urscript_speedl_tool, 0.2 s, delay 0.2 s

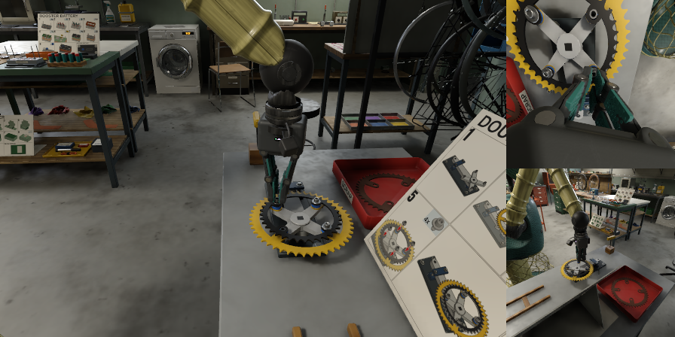R 52 344 541, -1 100 1, -97 -1 23, 8. Base. Camera 1312, 0 48 87, 100 0 0

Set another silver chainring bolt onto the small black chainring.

speedl(in_tool([0.005, -0.028, 0.004, 0.03, 0.02, 1.76]), a=5)
rq_move(238)
set_base([0.000, 0.000, 0.00])
